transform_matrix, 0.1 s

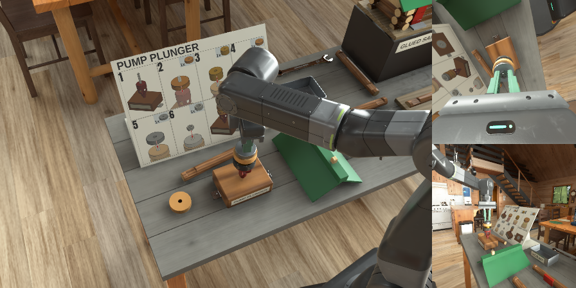R 479 108 189, 0 0 -100, -89 46 0, 16. Base. Camera 42 487 952, 50 -33 -80, -55 -83 1
matrix: -0.456 -0.890 -0.001 0.479 -0.890 0.456 -0.002 0.108 0.002 0.000 -1.000 0.189; gripper: 0.016
base: 0.000 0.000 0.000

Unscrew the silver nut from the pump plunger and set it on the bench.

matrix: -0.080 -0.997 -0.001 0.479 -0.997 0.080 -0.002 0.108 0.002 0.001 -1.000 0.188; gripper: 0.000
